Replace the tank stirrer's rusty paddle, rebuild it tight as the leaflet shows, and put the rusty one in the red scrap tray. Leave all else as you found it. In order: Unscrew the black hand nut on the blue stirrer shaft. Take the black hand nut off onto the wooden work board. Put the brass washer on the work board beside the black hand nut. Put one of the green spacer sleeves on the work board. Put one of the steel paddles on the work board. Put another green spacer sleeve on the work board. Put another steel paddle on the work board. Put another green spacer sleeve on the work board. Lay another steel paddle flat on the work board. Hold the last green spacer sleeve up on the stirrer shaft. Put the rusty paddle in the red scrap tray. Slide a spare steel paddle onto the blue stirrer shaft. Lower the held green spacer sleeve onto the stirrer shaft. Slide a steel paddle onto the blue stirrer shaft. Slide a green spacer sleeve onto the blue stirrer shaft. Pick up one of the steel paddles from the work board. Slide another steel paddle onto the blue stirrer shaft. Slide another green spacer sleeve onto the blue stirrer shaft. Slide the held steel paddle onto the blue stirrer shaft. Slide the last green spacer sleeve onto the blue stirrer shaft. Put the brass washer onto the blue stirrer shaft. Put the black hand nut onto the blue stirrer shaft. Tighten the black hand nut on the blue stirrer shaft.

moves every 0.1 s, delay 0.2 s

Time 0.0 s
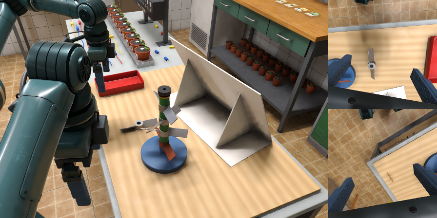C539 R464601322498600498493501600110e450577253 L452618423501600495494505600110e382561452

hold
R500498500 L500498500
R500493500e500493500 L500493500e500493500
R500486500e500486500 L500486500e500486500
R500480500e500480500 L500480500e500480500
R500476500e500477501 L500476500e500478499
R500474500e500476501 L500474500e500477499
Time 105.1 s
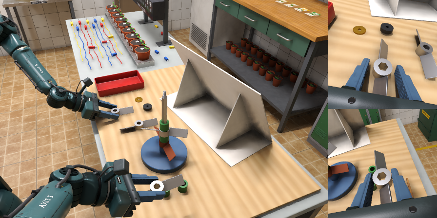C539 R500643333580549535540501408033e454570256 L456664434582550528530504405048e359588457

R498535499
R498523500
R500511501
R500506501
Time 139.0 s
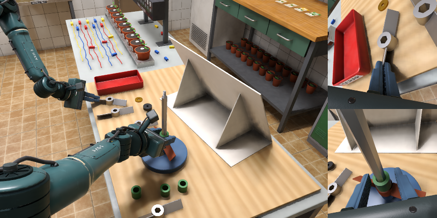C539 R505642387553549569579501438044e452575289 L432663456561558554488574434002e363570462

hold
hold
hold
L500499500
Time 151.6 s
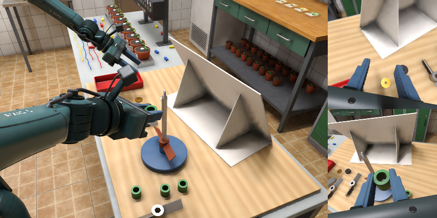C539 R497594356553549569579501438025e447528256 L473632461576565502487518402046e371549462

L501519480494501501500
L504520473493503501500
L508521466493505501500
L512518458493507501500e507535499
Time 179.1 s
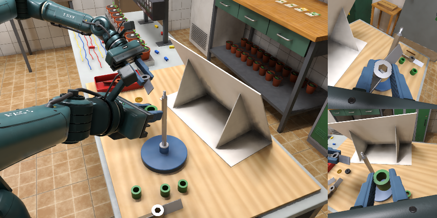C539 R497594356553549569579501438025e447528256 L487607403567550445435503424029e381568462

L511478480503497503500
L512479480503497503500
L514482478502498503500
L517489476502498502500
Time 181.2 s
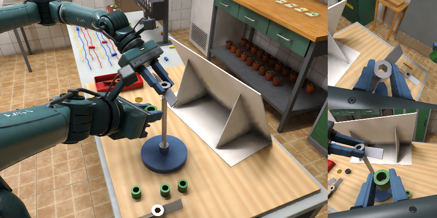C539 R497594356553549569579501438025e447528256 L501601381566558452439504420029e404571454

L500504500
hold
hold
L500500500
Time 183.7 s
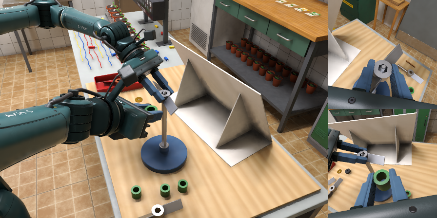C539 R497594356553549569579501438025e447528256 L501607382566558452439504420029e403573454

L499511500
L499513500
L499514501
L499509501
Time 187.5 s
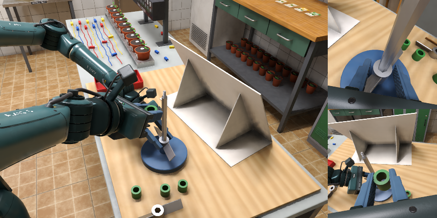C539 R497594356553549569579501438025e447528256 L500651382566557452440504420042e406589448

hold
L496496504
L490492508500500500505
L484487512
L480484513500500500497
L479481515
L479479516
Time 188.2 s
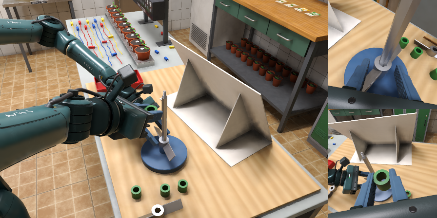C539 R497594356553549569579501439025e447528256 L496647386566558452440504420046e400584453

L481477516
L482478515
L482484513497498500500
L482490513493495500500
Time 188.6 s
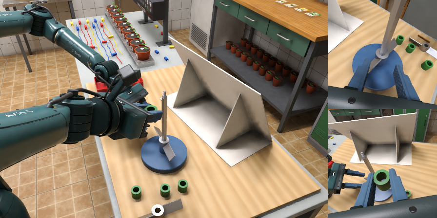C539 R497594356553549569579501438025e447528256 L486637393567558452440504420044e390577458

L483497512491493499500
R500500501 L485502512491492499500
R501500505 L485505513491490499500
R502500511 L486506516492488499500
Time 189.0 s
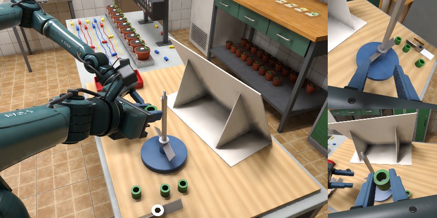C539 R497594356553549569579501438025e447528256 L480635397571552452446497416044e381573461

R504500519 L487506518493488500500
R505500524 L488506520494487500500
R506500525 L488505522496487500500
R506499525 L487506525497486501500
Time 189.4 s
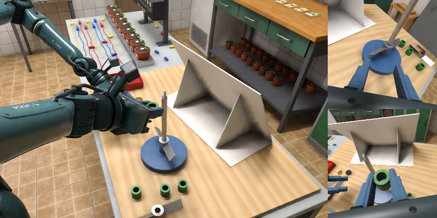C539 R498594363553549569579501438025e448528263 L474637405579546461463486408044e375570462

R505500524 L486506526499486501500
R505501523 L485508528500486501500
R505501524 L484509529501486502500
R506500525 L484509529501486502500
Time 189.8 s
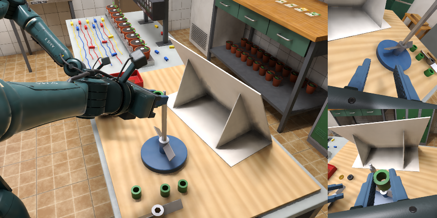C539 R501594372553549569579501438025e448528274 L469639415585546475480484403044e370566463

R506500526 L483508530502486502500
R505500525 L482508530503486503500
R504500519 L481507529504487503500
R503499511 L480506529505488504500
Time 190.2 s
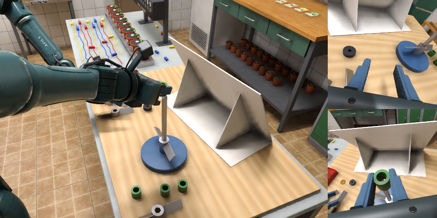C539 R503594383553549569579501439025e447529286 L463643428587549493501485401044e366562463

R502499505 L479506529505488504500
L478506529506488504500
R500502500 L477506527506488505500
R500504499 L478505526506488505500
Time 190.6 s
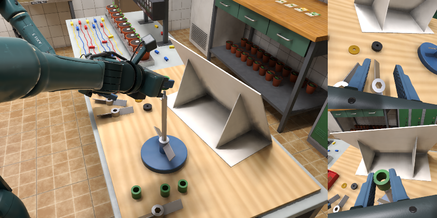C539 R504594387553549569579501438025e446529289 L453646442583554514521494402044e362558462

R500506499 L483512520505491504500
R500507500 L490521516504494503500
R500507501 L499529509502497502500
R501507501 L504531504
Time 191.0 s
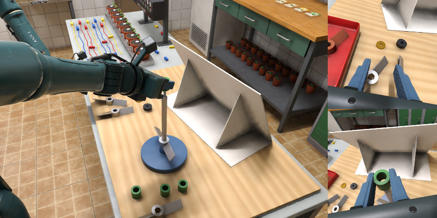C539 R504596387553549569579501438025e447531289 L446651451577557529534503406044e363557462

R501507500 L505525501
R501506499 L503517500
R500504499 L501509500
L500506500
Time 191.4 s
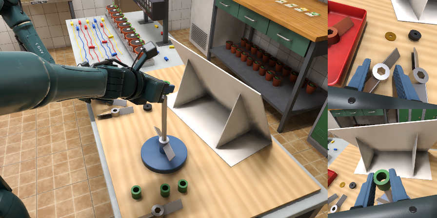C539 R504598387553549569579501438025e448534289 L448661452576558530535504406044e367566463

R500501500 L500504501
L500503501
hold
hold
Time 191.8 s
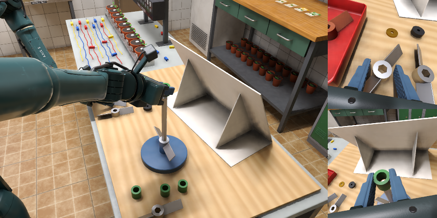C539 R504599387553549569579501438025e449534289 L448664453576558530535504406044e368567462

hold
R499500500 L500499499500500500494
R498500499 L501498499500500500490
R499501499
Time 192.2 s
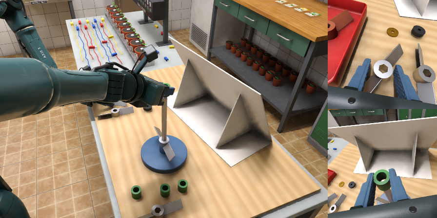C539 R504599387553549569579501438025e449534289 L448664453576558530535504406038e368567462

R500502499 L500499500500500500466
R500504500
R500506500
R500506500
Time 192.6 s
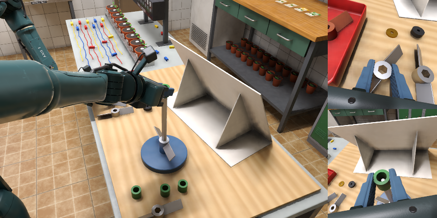C539 R504600387553549569579501438025e449535288 L448663452576558530535504406029e368567462

R500506499
R499505499
R499506500
R500506500
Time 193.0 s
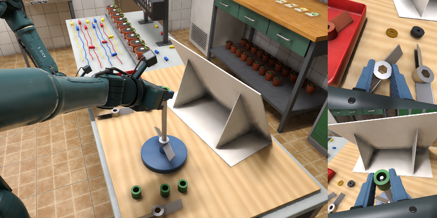C539 R504603387553549569579501438025e450538288 L448663452576558530535504406029e368567462

R501506499
R501504499
R501503499
R501502499
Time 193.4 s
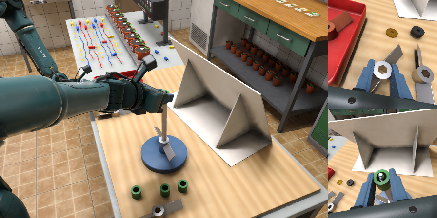C539 R504605387553549569579501439025e451540288 L448663452576558530535504406029e368567462

hold
hold
R500502499
R500503499
R500505499
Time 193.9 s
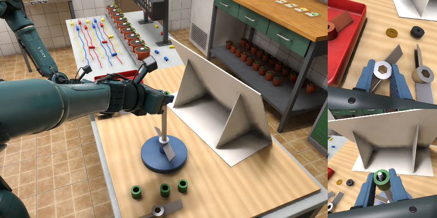C539 R504606387553549569579501439025e451540288 L448663452576558530535504406029e368567462

R500508499
R500515499
R500522499
R499525499
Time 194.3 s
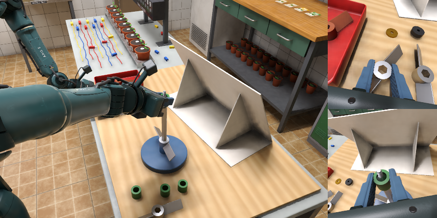C539 R504609387553549569579501439025e452544287 L448663452576558530535504406029e368567462

R499525499
R500525499
R500526499
R500526500
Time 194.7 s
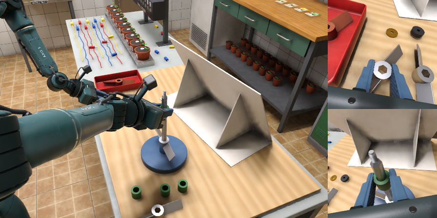C539 R504620387553549569579501439025e454553287 L448663452576558530535504406029e368567462

R500526501
R499526501
R499525500
R500525500
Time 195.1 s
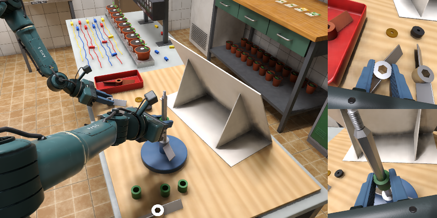C539 R504632387553549569579501438025e454564288 L448663452576558530535504406029e368567462

R500524500
R499518500
R500511499
R500506499
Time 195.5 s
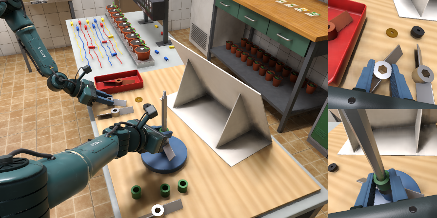C539 R504640387553549569579501438025e453573289 L448663452576558530535504406029e368567462

R500504500
R500502500
hold
hold
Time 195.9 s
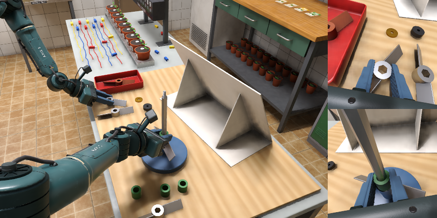C539 R504642387553549569579501438025e452575289 L448663452576558530535504406029e368567462

R500500500500500500517
hold
hold
hold
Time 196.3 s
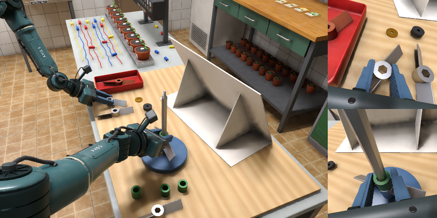C539 R504642387553549569579501438039e452575289 L448663452576558530535504406029e368567462

hold
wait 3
R496495493 L500493500
R491491486500500500505 L500485499
R485487478500501500500 L501473499
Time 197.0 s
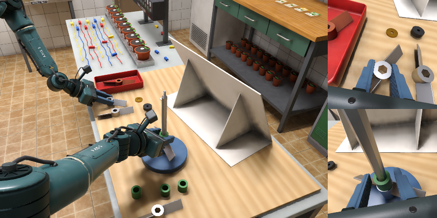C539 R503642386553549569579501438042e453574287 L448663452576558530535503406029e368566462

R479488473500502500500 L503466498
R476493469500506500497 L509465495
R475502467500510500500 L515469491
R477510466500513500500 L521474488
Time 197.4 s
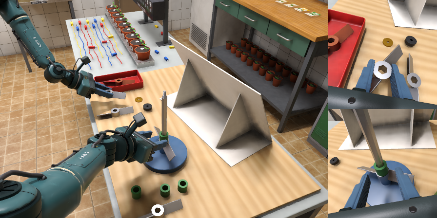C539 R495637375556549567576501435044e455569276 L449650451576558530535504406029e363558462

R480515465500515500500 L524477487
R481517465500516500500 L525479485
R481516466500516500500 L525478484
R481516466500516500500 L525476484500501499500
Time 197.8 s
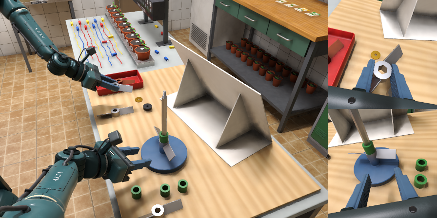C539 R486642360569549554562501421044e454575269 L459640446576558530535504406029e364558462

R484519469500515500500 L525476483
R495526480500512500500 L525477484
R506532493500507500500 L525478485
R511527501 L526478484
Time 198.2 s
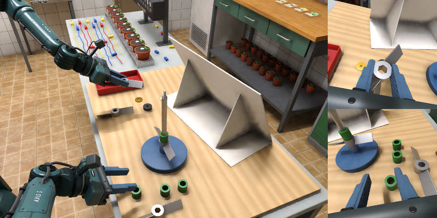C539 R480650347578549539544501410044e452585266 L469631439576558530534503406029e368563463

R509517503 L526477482
R506509502 L525477481
R504506500 L524478481
R503504500 L522478479e527511495
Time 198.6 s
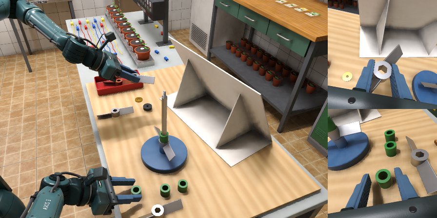C539 R484659347579549537542501409044e450590268 L481620431576558530534503406029e376569462

R502503501 L520477478
L518477476
L514480474500499500500
L512480472500498500500
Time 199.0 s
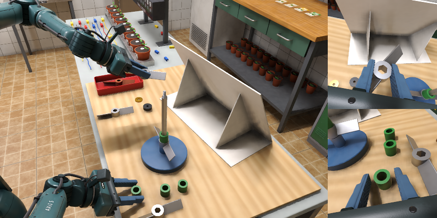C539 R485660348579549537542501409044e450590269 L488612423576558530534503406029e388574460

L511481472500498500500
L512482473
L513482473500499499500
L513481473500498499500
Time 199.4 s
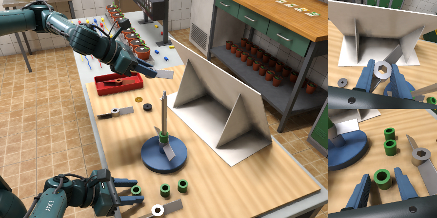C539 R485660348579549537542501409044e450590269 L493604411575558532536504407029e401578454

L512481473
L512483472500499500500
L513486471
L512493467
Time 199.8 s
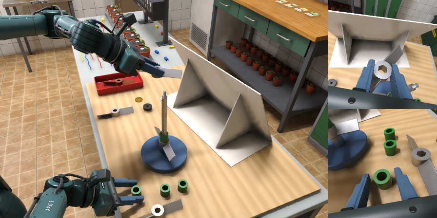C539 R485660348579549537542501409044e450590269 L500596398575558533538503408029e414579446

L510499467
L506502474
L503502484
L501504492
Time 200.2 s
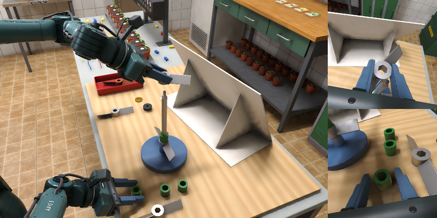C539 R485660347579549537542501409044e450590269 L503596387575558533538504408029e425580437

L500506497
L500507498
L500505499
L500503500
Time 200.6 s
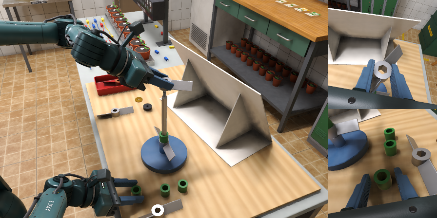C539 R485660348579549537542501409044e450590269 L503598385575557533538503408029e426582435

L499501500500499500500
hold
hold
R500500499500500500493 L500500500
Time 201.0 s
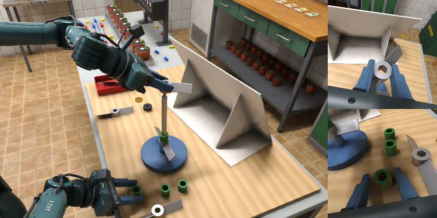C539 R485660348579549537542501409044e450590269 L503599385574558534539503408029e426582435

R500500499500500500489 L500502500
L500504500
R500500500500500500467 L499505500
L499505500
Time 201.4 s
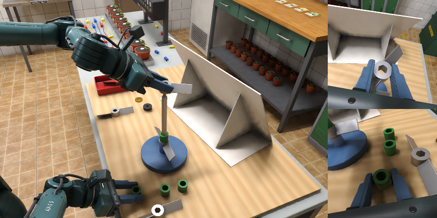C539 R485660347579549537542501409033e450590269 L503600385574558534539503408029e426583435

L500505500
L500506500
L500506500
L499504500
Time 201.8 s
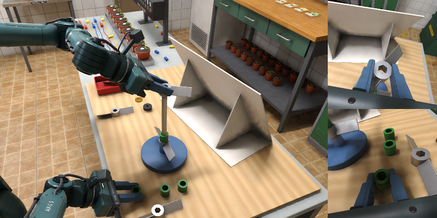C539 R485660347579549537542501409026e450590269 L503602385574558534539503408029e425584435

L499502500
L500501500
hold
hold
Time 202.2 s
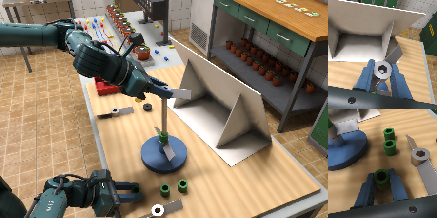C539 R485660347579549537542501409026e450590269 L503604385574558534539503408029e425584435

hold
L499499499
hold
L499501499
L500503500
L499504500
